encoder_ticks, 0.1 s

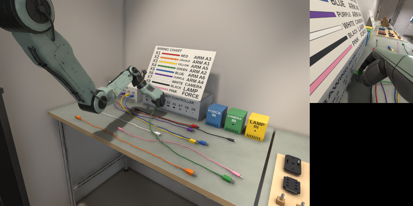R joints -54 31 75 -43 -88 107, 596 457 60, 36 30 -88, 65 -76 1, 4, tips 21 39 148, 21 71 150, 9 54 76, -13 52 68. Torso joints 662. Base. Camera 278 -614 493, 24 90 -36, 97 -24 4
1433,2399,2900,1564,1041,3265,4,21,39,148,21,71,150,9,54,76,-13,52,68,662,0,0,2048

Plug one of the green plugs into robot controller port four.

1438,2397,2902,1571,1057,3250,0,22,47,147,22,64,148,8,53,76,-13,51,67,662,0,0,2048
